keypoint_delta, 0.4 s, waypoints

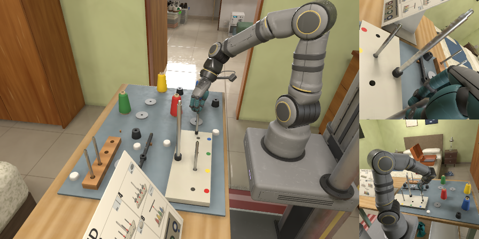R 85 495 742, 0 100 0, -72 0 -70, 1, tips 12 33 104, 18 49 105, 3 45 105. Base. Camera 662, 2 59 81, 100 -3 0

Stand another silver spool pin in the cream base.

R507505499494501490500500497t502511496i499491496m500498499 B500500500
